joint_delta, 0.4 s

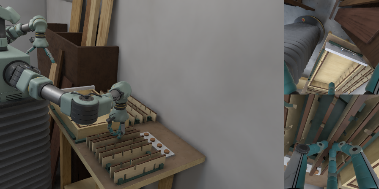R joints 60 85 -63 112 -127 107 95, 362 -482 74, 0 0 -100, 22 98 0, 5, tips 0 -17 146, 7 5 143, -3 5 145. L joints 102 60 -70 125 -123 143 58, 354 286 265, 0 0 -100, 72 69 0, 142, tips 0 109 127, 95 -55 129, -95 -55 129. Torso joints 381. Base. Camera -367 -1246 715, 70 61 -37, 68 -72 11

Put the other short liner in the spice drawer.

R514501508501496528485516t500525485i475485479m526482475 Lt500500500i501499499m499499499 B500500500
